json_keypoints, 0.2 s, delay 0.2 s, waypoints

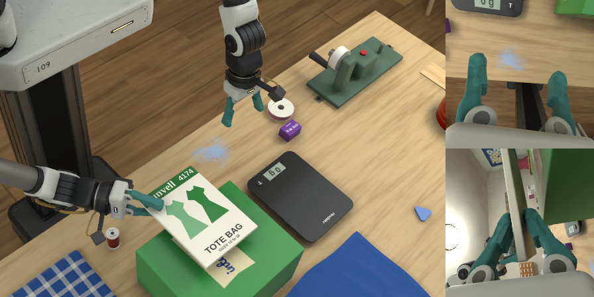R 498 -98 174, 81 59 1, 3 -4 -100, 8. L 461 174 230, 17 -3 -99, -14 -99 0, 72. Camera 949 -476 1149, -38 47 -79, 69 72 9
{"right": {"points": [400.9, -168.3, 172.9, 497.5, -97.3, 187.4, 498.5, -98.3, 159.8]}, "left": {"points": [440.6, 177.1, 348.4, 454.3, 128.5, 230.3, 467.5, 219.6, 230.1]}}

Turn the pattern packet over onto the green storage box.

{"right": {"points": [404.0, -169.3, 167.6, 501.1, -98.8, 177.9, 501.2, -98.9, 157.9]}, "left": {"points": [440.6, 177.7, 348.4, 454.1, 129.0, 230.3, 467.3, 220.0, 230.1]}}
